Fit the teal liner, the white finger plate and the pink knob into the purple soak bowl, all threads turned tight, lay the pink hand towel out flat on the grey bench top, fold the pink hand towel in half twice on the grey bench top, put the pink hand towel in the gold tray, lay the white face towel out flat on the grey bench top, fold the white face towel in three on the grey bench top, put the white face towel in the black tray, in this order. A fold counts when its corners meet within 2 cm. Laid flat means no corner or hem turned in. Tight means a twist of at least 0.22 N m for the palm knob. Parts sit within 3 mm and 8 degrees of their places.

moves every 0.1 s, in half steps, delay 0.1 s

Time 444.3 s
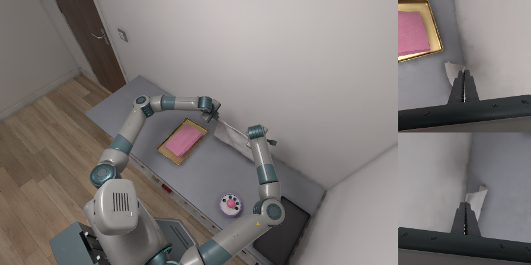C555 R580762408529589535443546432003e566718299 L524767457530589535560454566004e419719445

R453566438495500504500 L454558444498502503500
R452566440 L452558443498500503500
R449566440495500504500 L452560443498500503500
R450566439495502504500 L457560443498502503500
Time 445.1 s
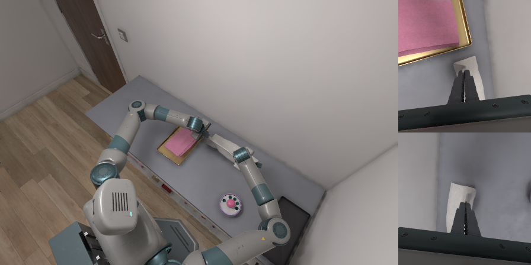C555 R563786388525592531441540430003e571733285 L509788439527591532562459566004e410729446

R452572443491500506500 L454562446495504507500
R452572443490500508500 L453564448493504507500
R452572443490500508500 L454566446493504507500
R454572444489500509500 L454566446494504508500e491530496
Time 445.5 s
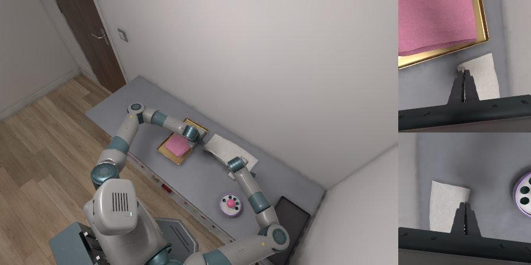C555 R555799378522594526439534428003e571741281 L501799430524593528565463566004e407735445

R458566449489500509500 L458560449494504508500
R463558452489500509500 L461550454494506508500
R469546461492500509500e497520491 L471538465494506508500
R474534470494500505500 L478528472
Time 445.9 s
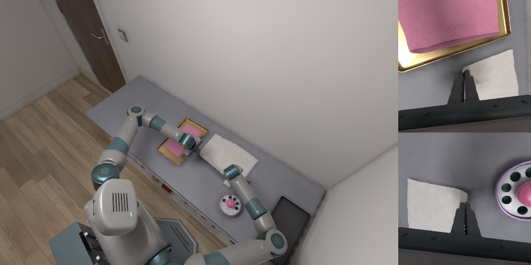C555 R548810370516597520438526426003e570747278 L494810421521595524569468565004e405740445

R485518483 L487516484498502503500
hold
R498502496
hold
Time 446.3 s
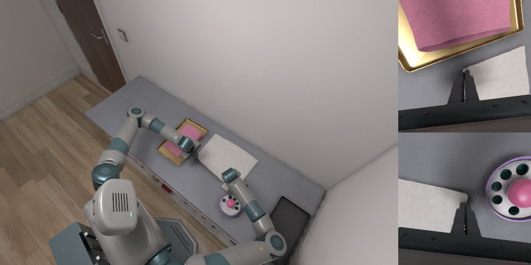C555 R546814367515597518437524426003e570748277 L492813419519595523570470565004e405741444

hold
R499498497
hold
L498498499
R501496498
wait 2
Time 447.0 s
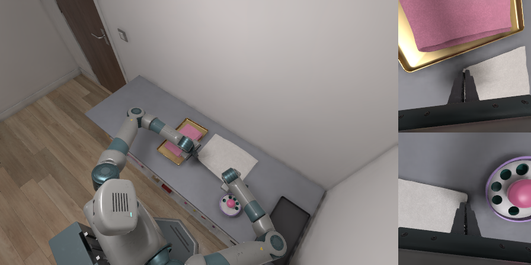C555 R546814367515597518437524426003e570748277 L492813419519595523570470565004e405741444

R501498498
hold
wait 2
R499498497496500502514 L495500494498500503515
R499498497495500504513 L490502490494500505528
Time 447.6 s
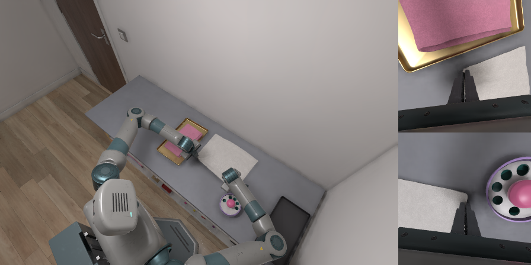C555 R546814367514597518437523426003e570748277 L491813419519596523570471565018e405741444

R500498500494500505500 L487502486493500507500
R500498500494500505505 L486502485491500506513
R501496503495500504500 L486502485493500507500
R502496501495500504505 L486502485493500507513
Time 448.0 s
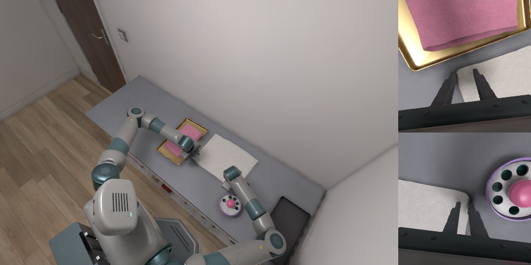C555 R546814368511598514437518425021e570747279 L489814417515597518571477566045e404741444

R502496501495500504500 L486500485493500507500
R503496499495500504500 L487498486493500507500
R503486499 L490486490
R501478498 L495476494
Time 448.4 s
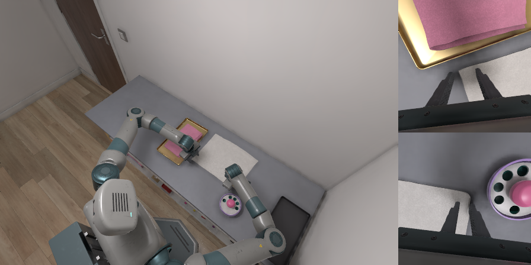C555 R547813368509599511436514424026e569746280 L487814415511598514572483567058e405741444

R499478497 L496476495
hold
hold
hold
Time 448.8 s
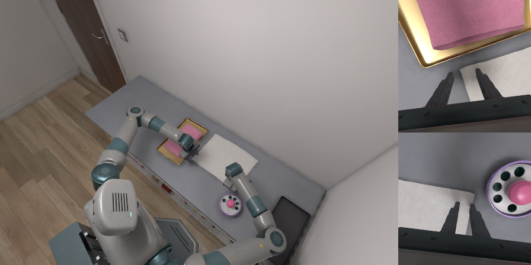C555 R547811368509599511436515424026e570745280 L487811414511598514572483567058e405739445

R499480502499500502504 L505482503
R494460505499498502500 L509468508500504500500e507478505
R488438514499494502500 L516452516499508502500
R480436518497488501500 L520450521499512502503
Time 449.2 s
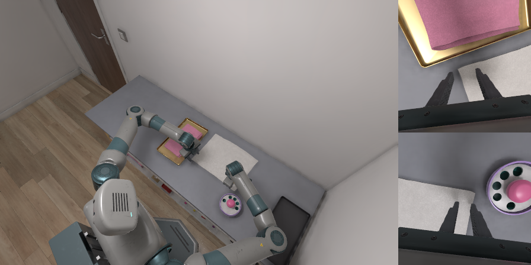C555 R546806369508599511437514423030e570742282 L488807416511599513573483566058e405736445

R472448522497480501500 L525458527498520503500
R465466527494472501504 L527472531497526505494
R460482530493468503500 L529484532498530506500
R457488531492464504500 L532490532498532506500
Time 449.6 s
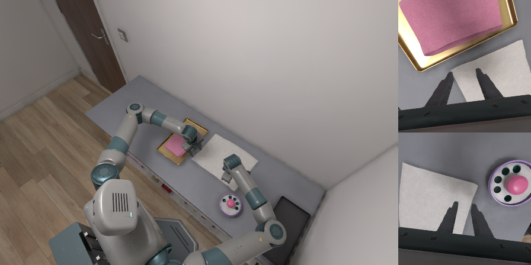C555 R540798374506599509449511415034e568738289 L493801421510599510582486555055e407733446

R457492531492462504500 L532492532498534506500
R455494530493462503504 L532494532497536505500
R455494530493462503500 L531494529497534505500
R454492531493464503500 L531494529497534505497
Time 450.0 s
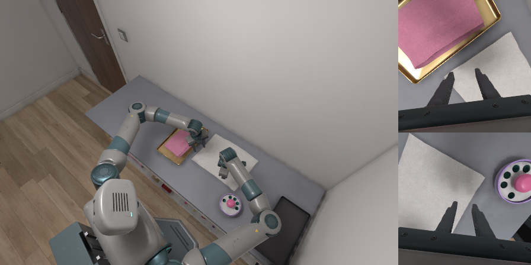C555 R533798380502600505470505405038e565736298 L498801427508600506592491537055e411731445

R454492534493464503500 L531494529498534506500
R453496536493462503500 L530494530498534506500
R453500536494462501500 L529494532498534506500
R453502536496462499503 L530492530498534506500e539486493
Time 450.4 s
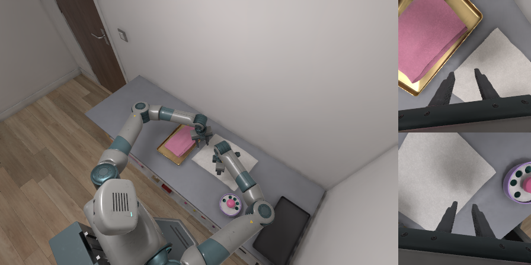C555 R525797386500600501492501400038e559735308 L504800433504600502598495517052e417730445

R452504535497462498500 L530492530498534506500
R449504535498462499500 L531492529499534504503
R451504536498462499500 L528494529498534503500
R451504536498462499500 L527496528499534502494
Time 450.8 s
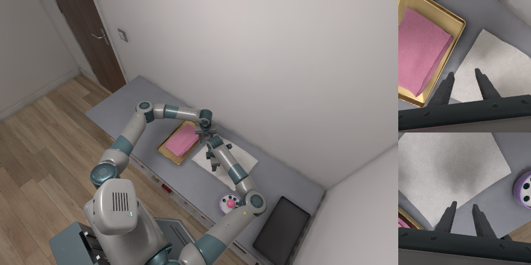C555 R516798393501600499515498401041e552734317 L509799439501600500600499496055e423728443

R451504536498462499500 L525498527498534499500
R451504536498462499505 L525500527499536497500
R451504536498462499500 L525502527499536497500
R451506536498462499500 L526504525501536496500
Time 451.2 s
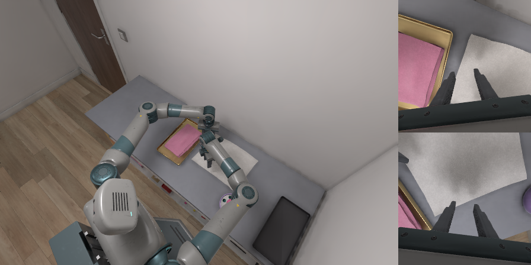C555 R508799400502600497538496408046e544733326 L514800444502600498597498475049e427728442

R452506537498462499500 L526504525501534496500
R454504539498462499500 L527504524501534496500
R454500539498462499500 L526502525499534494503
R452500537498462499503 L523502526499534494500
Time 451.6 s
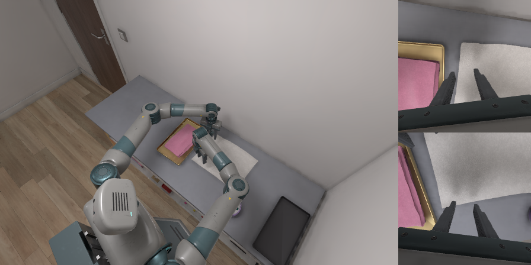C555 R499800407503600496558494419046e535732334 L519801449504600497589496455049e431728441

R454502534500464500500 L523500523501532496500
R458504532501468498497 L521500519499528497497
R468504524501476498500 L517500514499522497500
R476502517501482498500 L512500511499518497500
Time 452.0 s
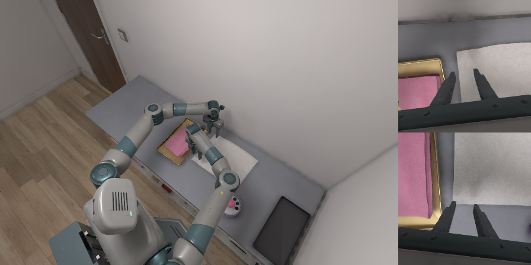C555 R492801413505600496573494432046e526731339 L522801453505600495580493440046e435729439

R484500509500490500500 L507500505
hold
hold
L499498497
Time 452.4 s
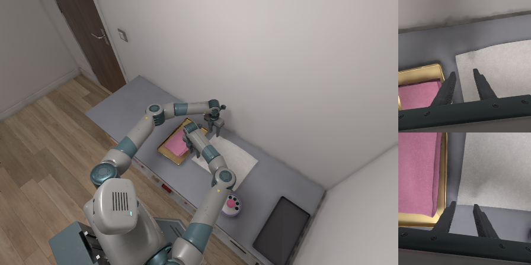C555 R490802415505600496576493436046e524731341 L523802454506600495577492436046e436729439

hold
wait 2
R499508497 L502506501503500499500
R498518499 L505516506
R498532499500498500500 L511530512504500498500
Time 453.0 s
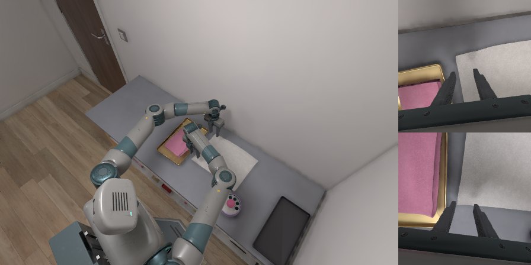C555 R490803415505600496576493436046e524732341 L524803454506600496577493436046e436729439

R497540498 L515538517505500496500
R496546495 L517544521505500496500
R496548495 L518546520505502496500
R496548495 L514548515
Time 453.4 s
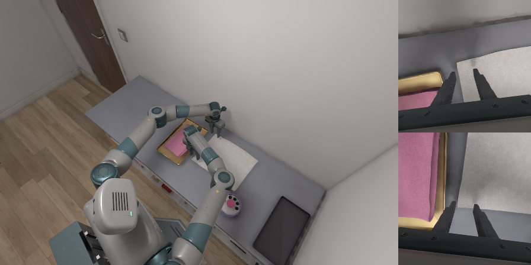C555 R489811415505600496577493436046e523736341 L527811458508600498576493436046e439733437

R498548496 L508548510504500498500
R498538496 L505538503
R499526497 L500526500
R501512498 L499512497
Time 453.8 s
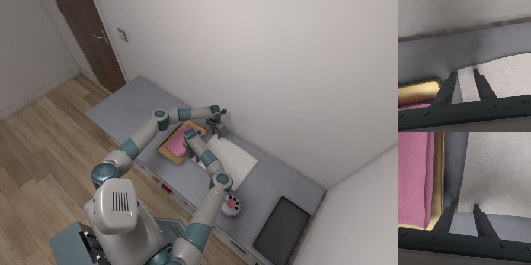C555 R489818415505600496577493436046e521740340 L528818460508600499576493436046e441737435

hold
hold
R503502495500500500493 L501502496502500501494
R505500493500500500487 L503502492502500501487
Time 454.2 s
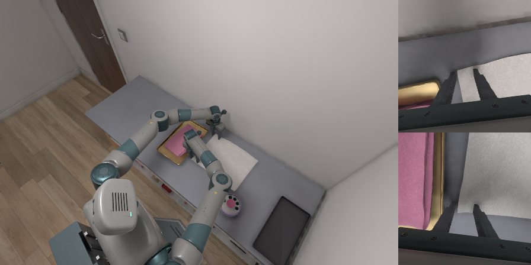C555 R489819415505600496577493436039e521740340 L528819460508600500576493436046e441737435

R507500490 L506500492
R508500491502500501493 L506500492502500501493
R510500490 L507500490
R508500491502500501494 L507500490502500501494
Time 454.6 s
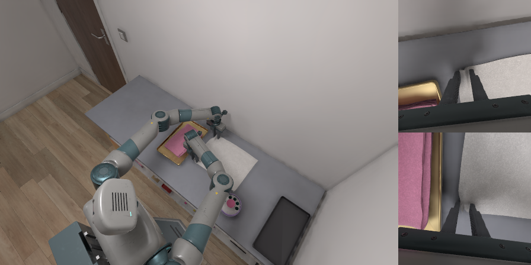C555 R490819414505600496577494436026e523740339 L529819459508600500576494436025e442737434

R508500491 L507500490
R508500491502500501493 L507500490502500501494
R508500491 L507500490
R508502491499500502495 L507500490502500501495
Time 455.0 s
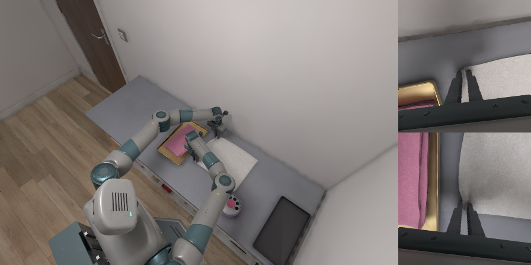C555 R492819413505600497577495436013e525741338 L530818458508600501576495436013e444737434

R507502490 L507500490
R507502490 L507500490
R506502492
hold
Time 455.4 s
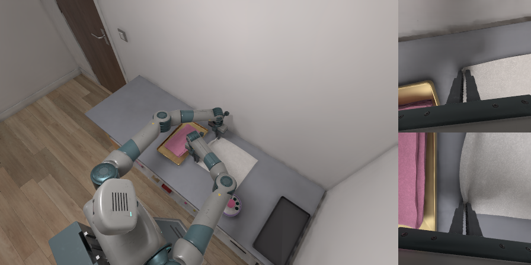C555 R493819412504600497577495436007e526741338 L531818457507600501576495436007e445737433

hold
hold
R503502495 L501502496
hold
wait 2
